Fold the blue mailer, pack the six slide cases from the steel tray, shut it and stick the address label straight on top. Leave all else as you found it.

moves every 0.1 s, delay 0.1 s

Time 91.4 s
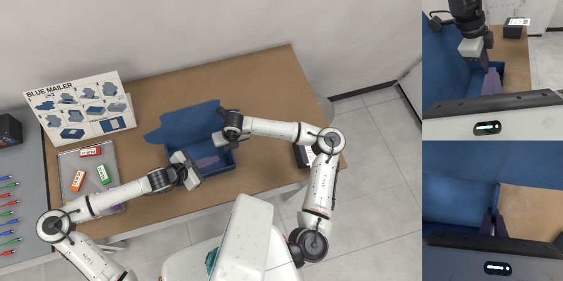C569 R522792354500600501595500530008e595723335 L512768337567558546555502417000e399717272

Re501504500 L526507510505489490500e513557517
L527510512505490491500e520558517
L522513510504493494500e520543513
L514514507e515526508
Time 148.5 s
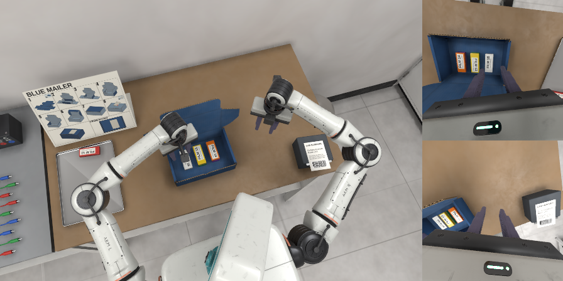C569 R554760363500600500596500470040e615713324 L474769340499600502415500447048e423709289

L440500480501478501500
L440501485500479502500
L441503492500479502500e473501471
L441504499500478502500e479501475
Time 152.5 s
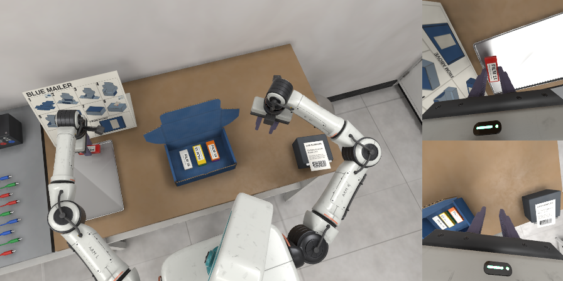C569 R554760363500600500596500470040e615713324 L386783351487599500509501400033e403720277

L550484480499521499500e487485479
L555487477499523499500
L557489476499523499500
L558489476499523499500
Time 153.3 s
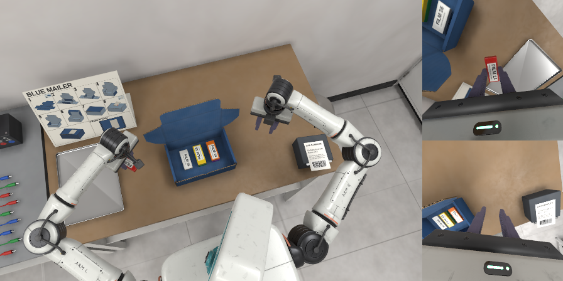C569 R554760363500600500596500470040e615713324 L431771334489599508447501415033e396711266

L558496504499524500500e524492525
L558498512499524500500e531493530
L558500519500523499500e535497532
L555503523500522499500e536501530
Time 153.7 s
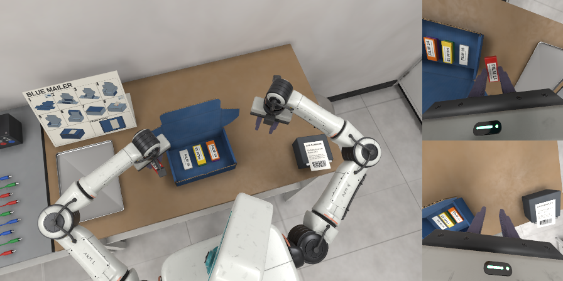C569 R554760363500600500596500470040e615713324 L456769335492599510420499440033e407708277

L550508523501521499500
L537520517501516499500
L522531511501509500500
L510539505501504500500
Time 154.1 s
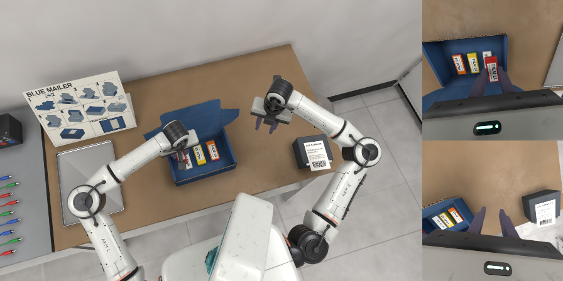C569 R554760363500600500596500470040e615713324 L477773343496599511406500466033e421710289

L503539502
L500530500
L499519500
L500509500
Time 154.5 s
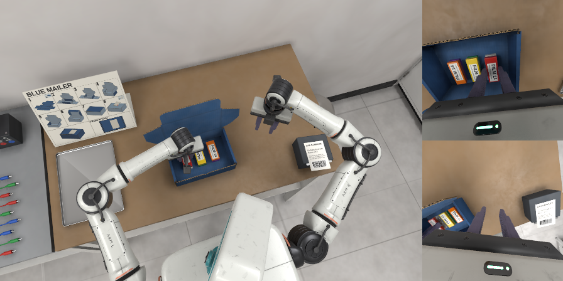C569 R554760363500600500596500470040e615713324 L480788345496599512405500470033e423717291

hold
hold
R500500500500500500504 L500500500500500500514
L500500500500500500511
hold
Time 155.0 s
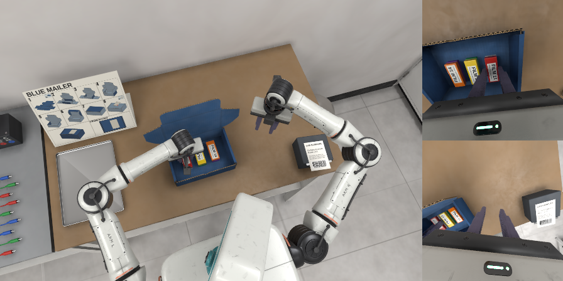C569 R554760363500600500596500470040e615713324 L480791345496599512405500470033e423719291

hold
L500496499
L500474497
L500451496500499499500
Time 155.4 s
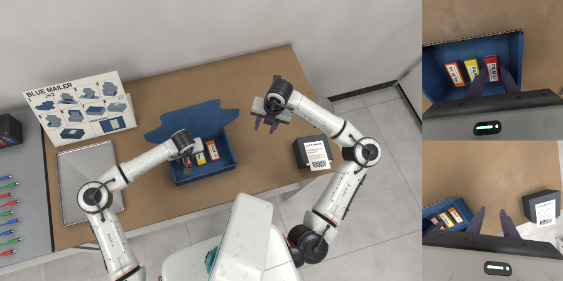C569 R554760363500600500596500470044e615713324 L480789344496599512405500470044e422718291

L498445495499496499500
L492451494499492499500
L483463493499485499500
L475474492498477498500e488484487
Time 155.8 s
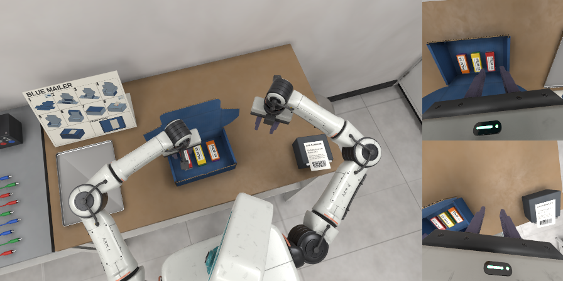C569 R554760363500600500596500470044e615713324 L477767342497599511408501461044e422709288

L469482492497472498500
R499500501500502500500 L466485492497470498500
R493496508501512498500 L465486491497469497500
R486492516502522496500 L466486492498469497500
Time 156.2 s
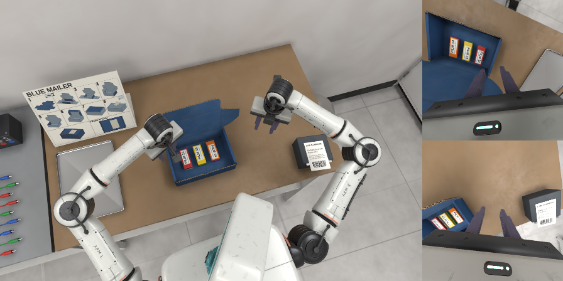C569 R553760364500600500594500467044e615713324 L464759338496600506432502427044e415703282

R482490519503526495500e470485512 L466486492498469498500
R483490519503526495500e468479509 L466486494497469498500
R484489519503527495500e467480507 L470488500497470500500
R483489519504527495500e465481506 L473491509497470503500
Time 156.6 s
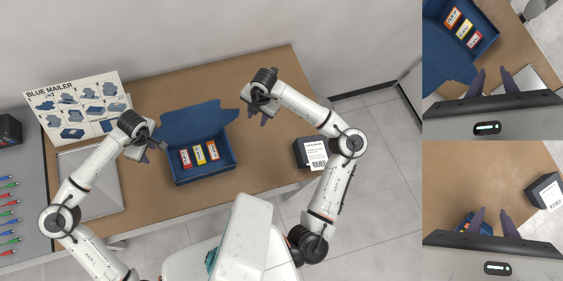C569 R546756372509600502575495434044e603707329 L449753336498600501473501404044e408702275

R484491519504526495500e463481504 L479493521497471507500
R485491518504525495500 L484496530496473510500e537489523
R487492515503522496500 L489498531497477510500e544489525
R489494511502517497500e471493501 L492498527498482509500e541496523
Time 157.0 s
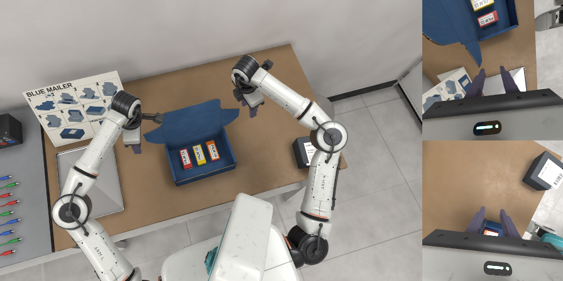C569 R539751379517599502543494410044e586699331 L440750345489599493516495401044e417698281

R493496507502510498500e482493499 L495499516499489506500
R497497503501504499500e492494498 L498500507500495503500
R499499501501501500500 L499500503
hold
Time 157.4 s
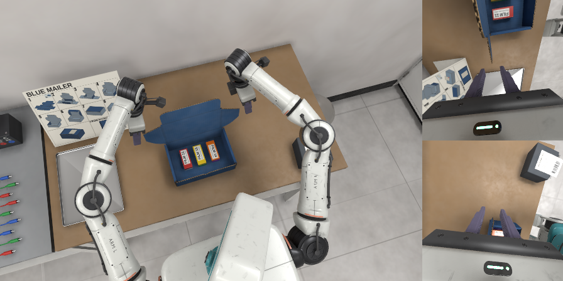C569 R537750382520598500530494405044e577697331 L439750351484598489531494405044e429698287

hold
hold
R489502494500502500500 L511502504500502500500
R478504489500505500500 L523504508500504500500
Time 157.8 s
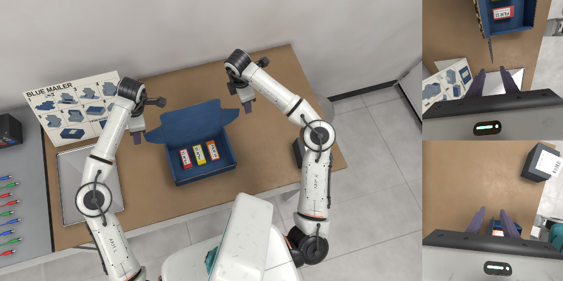C569 R536750382520598501530495405044e577697331 L439750351484598490530495405044e429698288

R472505489 L528505510
R474504492 L526505508
R484502495 L516503504
L505501501501501500500
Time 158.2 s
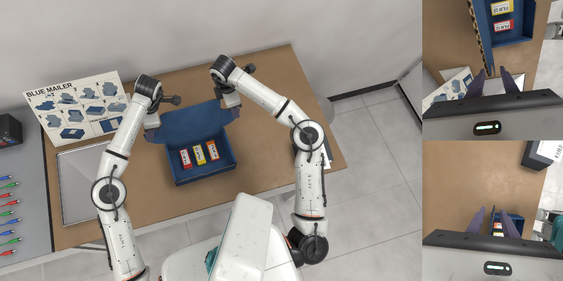C569 R525752378520598500526495404044e570697331 L450752355483598490527495404044e437699292

R500500500
L500499500
R500501500500500500460 L500499501500500500460
R500500500500500500460 L500500500500500500460
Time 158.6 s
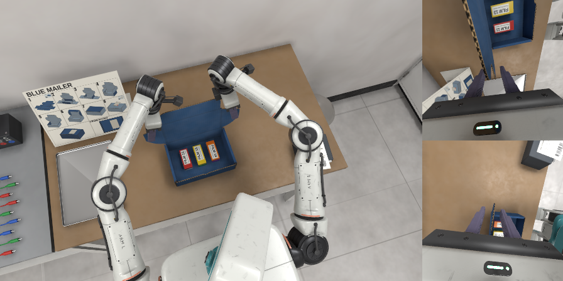C569 R525752377520598500526495404044e570697331 L450752355483598491526495404044e438699292

R500500500500500500460 L500501500500500500460
L500500500500500500467
R500500500500500500467
hold
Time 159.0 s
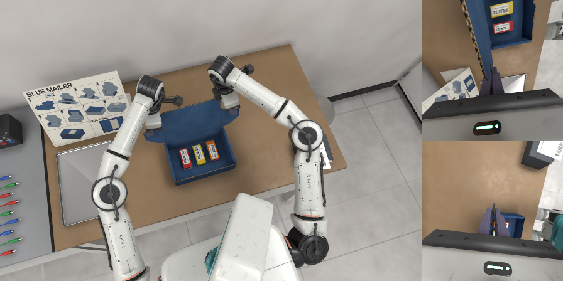C569 R525752377520598500526495404003e570697331 L451752355483598491526495404002e438699292

R500500500500501500500 L500500499500498500500
R501500497501508500500 L502500496501489501500
R501500494501515500500 L503500492501480501500
R501500492501519500500 L505500491501476501500
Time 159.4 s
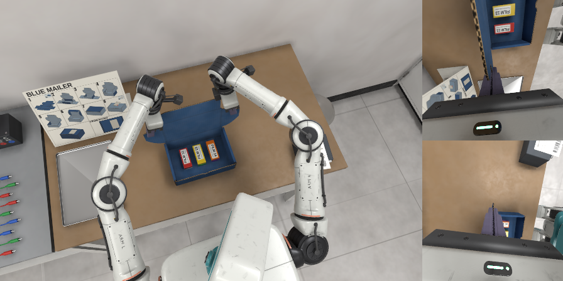C569 R525752376520598500518496402002e570697331 L451752354483598489537496407002e438699292

R500500491501520500500 L505500491501476501500
R500500490501522500500 L506500492501476501500
R499500490501523500500 L507500492501475501500
R498500490501524500500 L508500492501475501500
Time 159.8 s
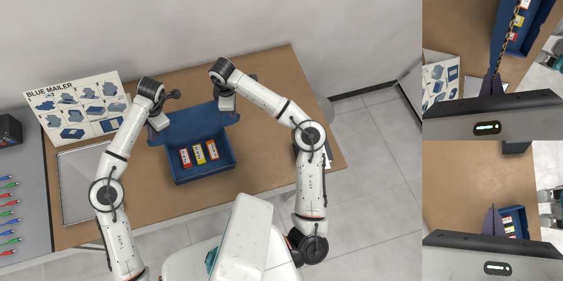C569 R525752372520598496487498401002e571696331 L453752350486598485568498426002e436698291

R497500490501525500500e502495497 L508500493501475501500
R496500490501525500500 L509500494501475500500
R496500490501525500500 L509500495501475500500
R495501490501524501500 L510500496501475500500
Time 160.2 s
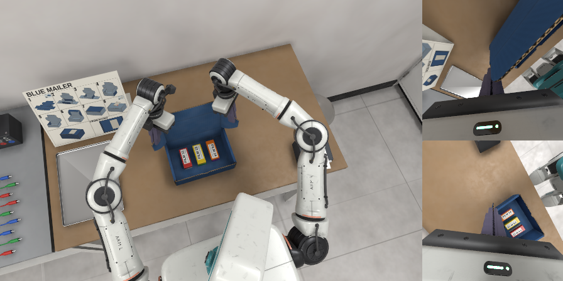C569 R524752368517598491452500412002e572695330 L457752347492598482590500456002e435698290

R494501491501524501500 L510501496502475500500e496495496
R493501491502525501500 L510501496502475500500e496494495
R493501491502525501500 L510501497502476500500
R493502491502524502500 L511501497503476500500
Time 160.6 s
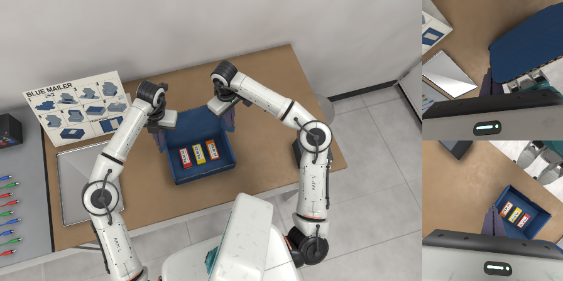C569 R521752364512599488424501436002e574694329 L461752345498599483600501492002e433696288

R493502491504523503500 L511502496505476500500
R494504489506523504500 L511504494508477500500
R496506487509521506500e527488490 L511505492510480501500
R500509484514514507500 L510509488515486503500
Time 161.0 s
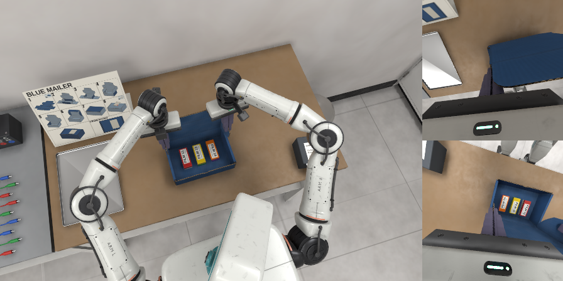C569 R519753360503600494406501465002e580692328 L466753343501600493596501527002e428693284

R504512482518508508500 L508512483519492505500
R506515481521502507500 L507515480521498506500
R507518482522499506500 L505518481522501508500
R507520485523497506500 L503520484522502509500
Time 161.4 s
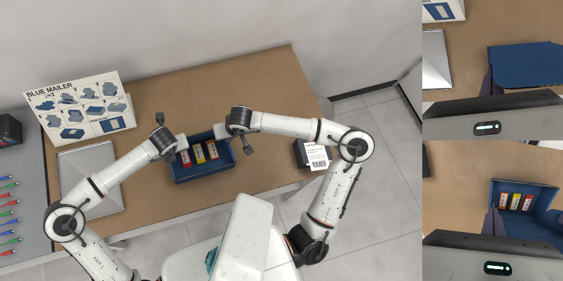C569 R520759352492597523403498474002e596687321 L469759336494597523594498535002e418685272

R507521486523497505500 L502520485521503510500
R506522488523497504500 L501521487521503511500
R506520489520497503500 L501519489518502509500e522486502
R503507496506498500500 L500506496505501503500e511492500
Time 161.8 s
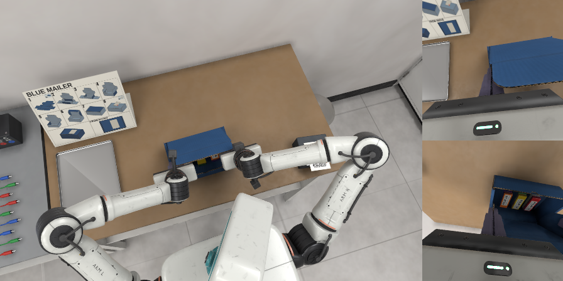C569 R523768347483582555405502469002e604685316 L470768330483582554596501529002e420678266

R500493503491499497500 L498493503491500498500e495500496
R498486507485500495500 L497486507485499495500
R498487506486500495500e498497498 L497486506486499495500
R499492503491500498500e497498499 L498492504491499497500
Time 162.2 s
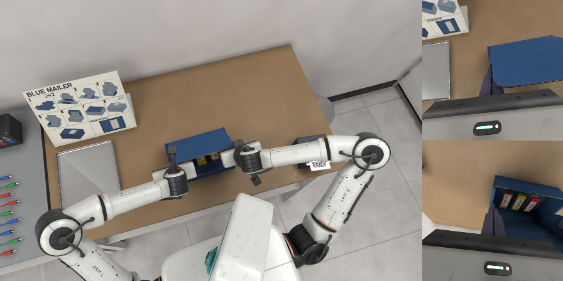C569 R523765348487588545405502468002e604684315 L470765331486588544596502528002e420677265

hold
hold
R500500500
R500500500500500500540
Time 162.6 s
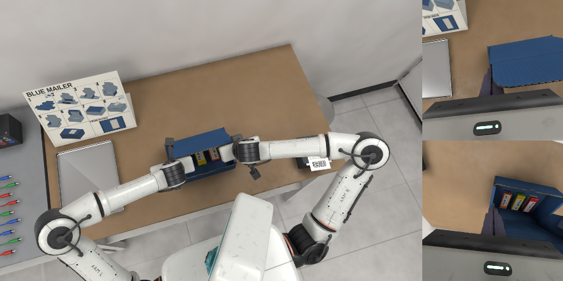C569 R522763348488591541405502468002e603684315 L470763332487591540596501528002e418679266

R500500500500500500540
R500500500500500501540
R500500500500500501540
R500500500500500500540
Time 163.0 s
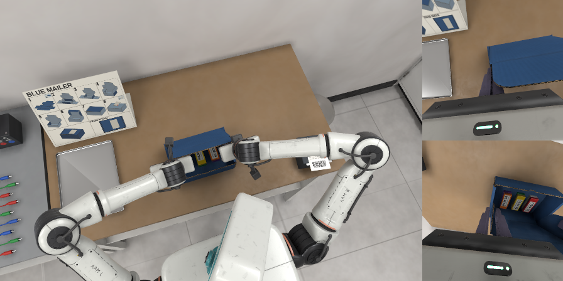C569 R523764348488591541405502468027e603684315 L470763332487591540596502529002e418679266

R499500500500500500534
hold
hold
hold
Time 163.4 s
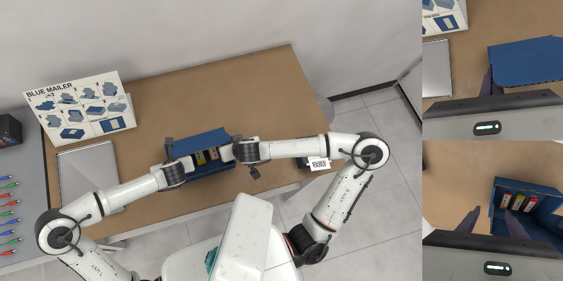C569 R522764348488591541405502468072e603684315 L470763332487591540596502529002e419679266

hold
R501498499
R502491494
R504483489
R506477485
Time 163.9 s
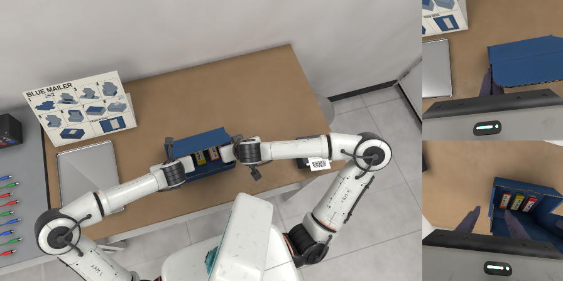C569 R523761346487590541405502467072e604683314 L470763332487591540596501529002e418679266

R510476486
R528483498
R543492511500497500500
R537498517501489503500e550544490
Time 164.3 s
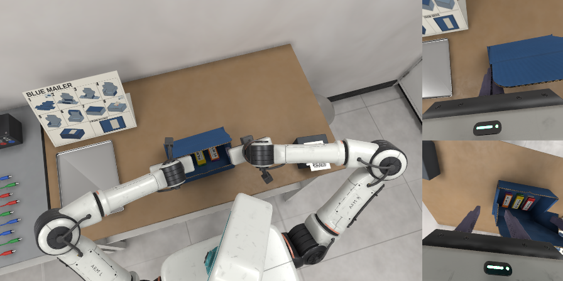C569 R532752343487590541406502467072e612684309 L469763332487591540596502529002e419679266

R521498517503481505500e543547490
R508497515505475506500
R502496514506472507500
R501496513507471507500
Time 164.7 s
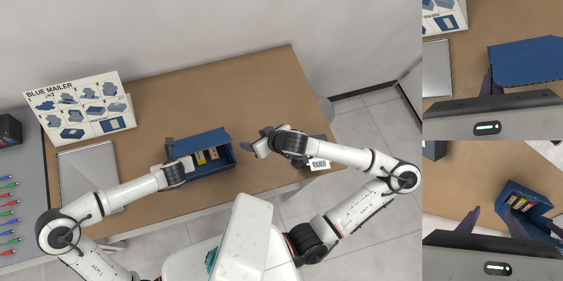C569 R540751350467586538420497440072e631703304 L470763332487591540596502529002e419679266

R501496512506471508500
R500496511505471508500
R500495510504472508500
R498496508501475509500
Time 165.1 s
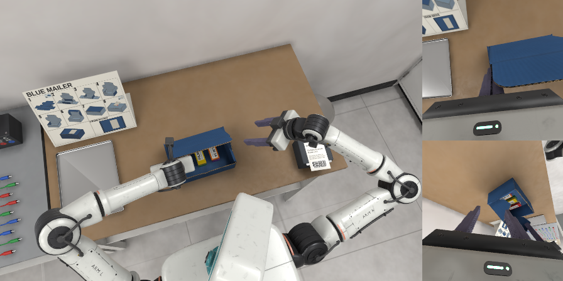C569 R540749355443578525454495412072e639716299 L470763332487591540596502529002e419679266

R496496505496478510500
R493496503491481511500
R491495502487484511500e485492520
R489494499483487512500e482490522
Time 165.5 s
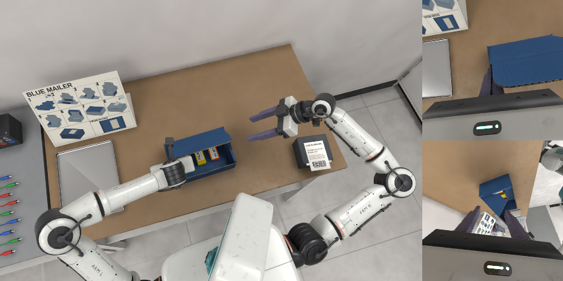C569 R538747357427569498485481403072e637717303 L470763332487591540596502529002e419679266

R486493497479490512500
R485493497475492511500
R484492497472493510500
R484491496472494510500
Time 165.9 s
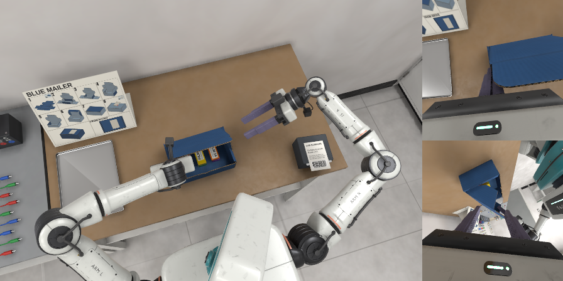C569 R532744357420549466505449414072e628715314 L470763332487591540596502529002e419679266

R482492496473494510500
R475494493480496507500
R466496490488498504500
R460498486495499502500e486499509 L500500500
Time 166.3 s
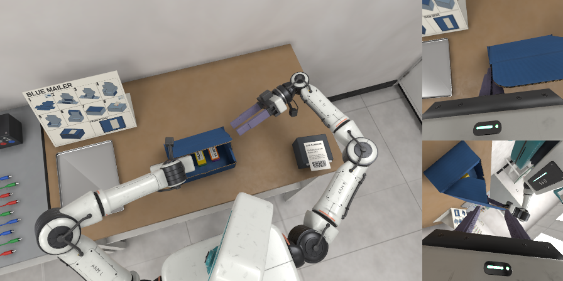C569 R523741354419524447518424437072e616719324 L470763332487591540596502529002e419679266

R457500485498500501500e487496507
R459501485498501499500e487496507
R463501486497501499500e486496507
R469501486496500499500e487497506
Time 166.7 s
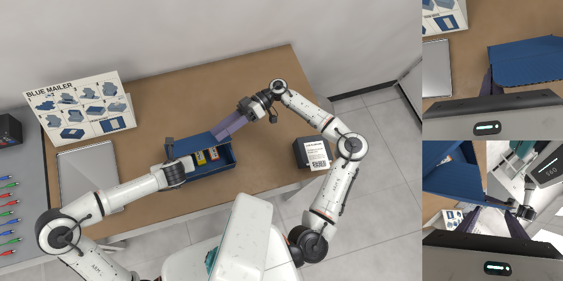C569 R505741348419521445519421441072e610718328 L470763332486591540596502529002e419679266

R476501488494500498500e490501505
R487501493
hold
hold
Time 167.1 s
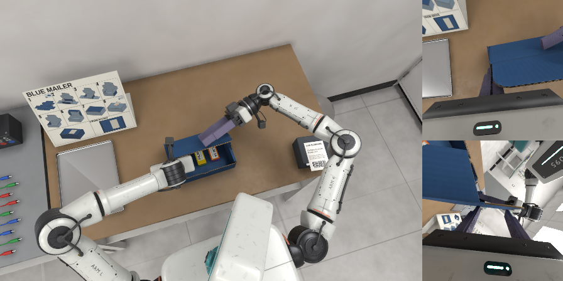C569 R496742343419519444518418446072e605718331 L470763332487591540596502529002e419679266

hold
L500500500500500500540
L500500500500500500540
L500500500500500500540
L500500500501500500540
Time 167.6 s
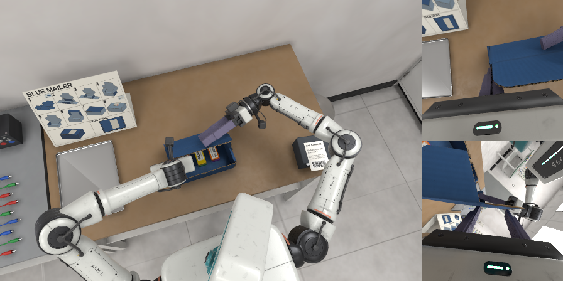C569 R496742344419519444518418446072e605718331 L470763332486591540596502529008e419679266

L500500500501500500531
L500500500500500500500
hold
hold
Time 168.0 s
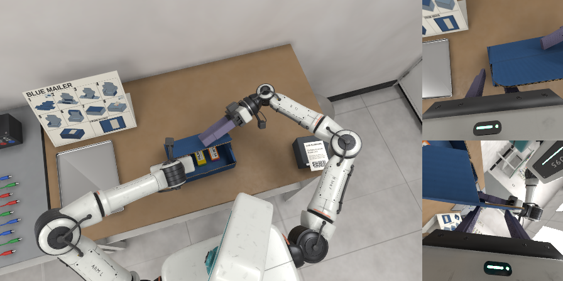C569 R496742344419519444518418446072e605718330 L470763332486591540596502529042e419679266

hold
hold
L500498499
L502491494
L504483489
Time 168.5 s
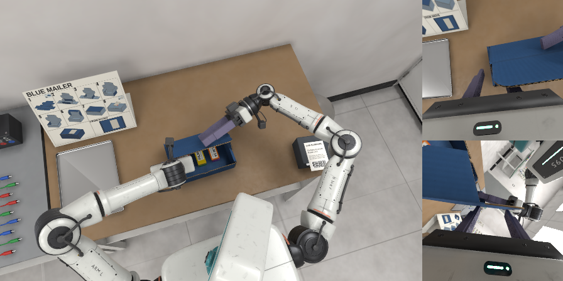C569 R496742344419519444518418446072e605718330 L470763331486591540596502529050e419679266

L504477484
L499476482
L478483482
L459494485500503499500e462512465
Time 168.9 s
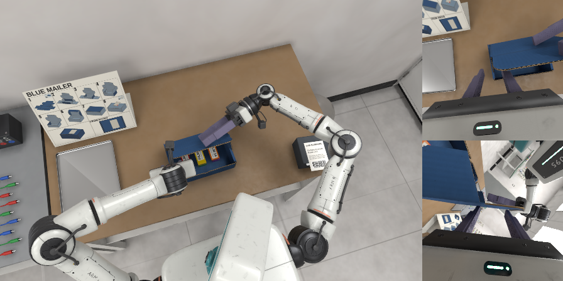C569 R497742344419519444518418446072e605718330 L470754325486590540596502529050e417675260

L460503493503511499500
L474507502505520499500
L486510508506526499500
L491511511507529498500
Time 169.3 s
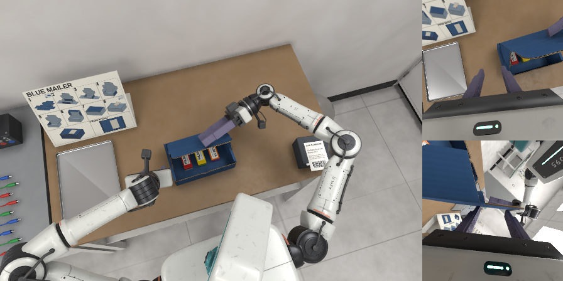C569 R496742343419519444518418446072e605718330 L456754322495589546599499513050e400684246

L492511511508531498500
L493511510508531498500
L494511509509530497500e482535479
L495511508510529496500
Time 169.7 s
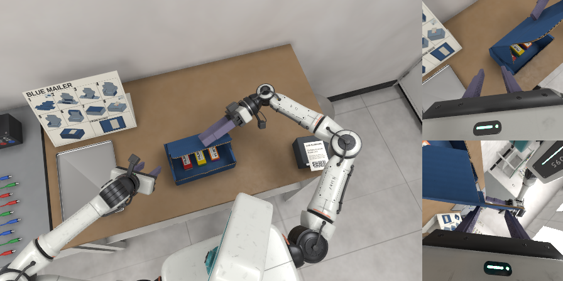C569 R496742344419519444517418446072e605718330 L452759326520583552595497468050e387702237

L498511506512524493500
L503512503514519489500
L509513500517514485500
L512513497519509481500
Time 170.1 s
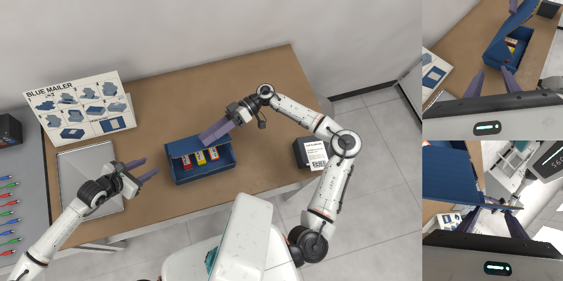C569 R496742344419519444517418446072e605718330 L452764329548570553576496436050e382717228

L511511496516505482500
L508508496513503485500
L508506496512503487500
L508507496511502488500
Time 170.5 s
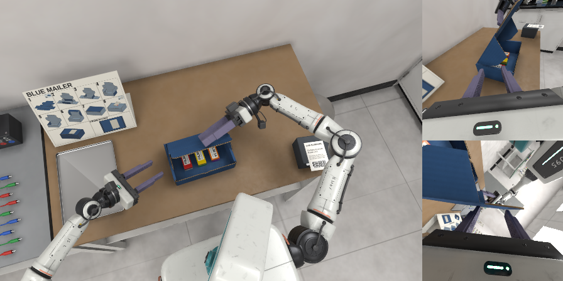C569 R496742344419519444517418446072e605718330 L456769328568541561569494427050e381729219

L508507496511502487500
L507507496511502487500
L505506497510502489500
L503503499507501493500
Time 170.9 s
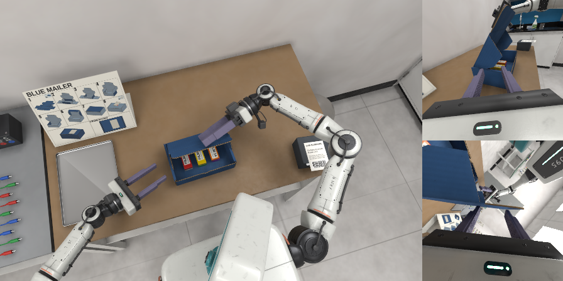C569 R496742344419519444517418446072e605718330 L459772326575518563565493424050e381737217

L502500499504500496500
hold
hold
hold
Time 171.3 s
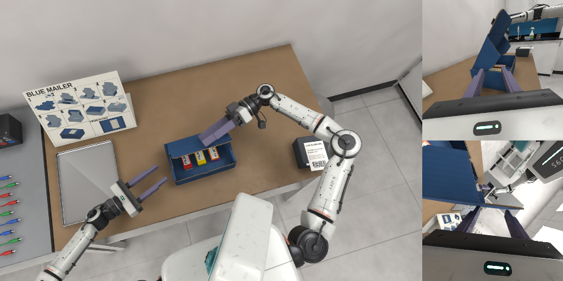C569 R496742344419519444518418446072e605718330 L460773325577507564564493424050e381740218

L510501508
L520501516500499500500
L524501520
L521502518499499500500
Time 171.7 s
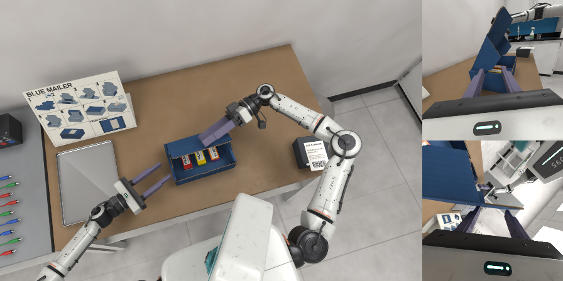C569 R496742344419519444518418446072e605718330 L464773329576507564565494424050e382743222

L512507511
R500500499501500500500 L504511504500499500500
R501503496510500503500 L500509500
R503506494519499506500
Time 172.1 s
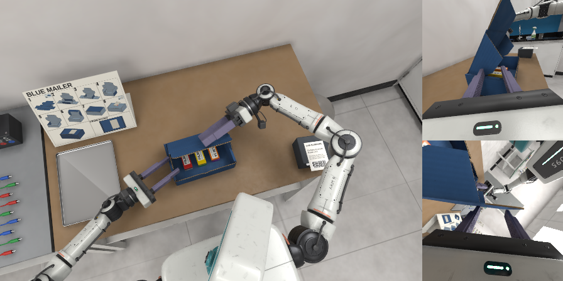C569 R496742343419520444518418445072e606718330 L470774334576507565565494424050e383747228

R503507493523498508500
R502507493524498508500
R502507494524499508500e516499490 L500508500
R502507495524500508500e516500489 Le500497503
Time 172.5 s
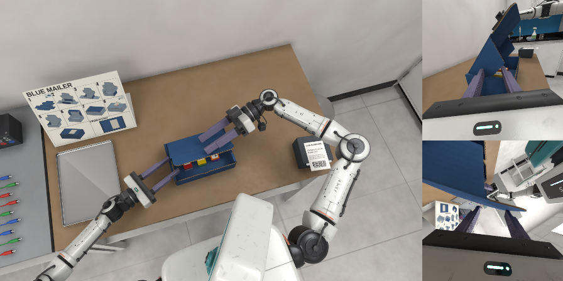C569 R497744340418528451526442423072e612718327 L470774334576506565565495425050e383748228

R502510497524499508500e516503490
R501513499524499508500
R500517501524499507500
R499520504522500507500
